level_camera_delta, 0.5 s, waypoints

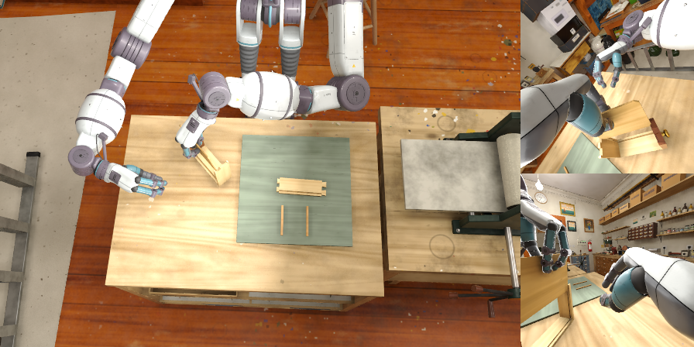R -360 1458 514, 77 63 8, 49 -50 -71, 15, tips 22 40 153, 30 76 155, 6 76 154. L -236 1398 621, 2 100 2, 64 -3 77, 0, tips 21 -44 153, 29 -62 155, 6 -68 154. Base. Camera 1636, -2 94 35, 100 2 0

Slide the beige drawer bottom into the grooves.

R500500500t500500500i500500500m500500500 L508572506494501508499t504489497i500505498m500503499 B500500500
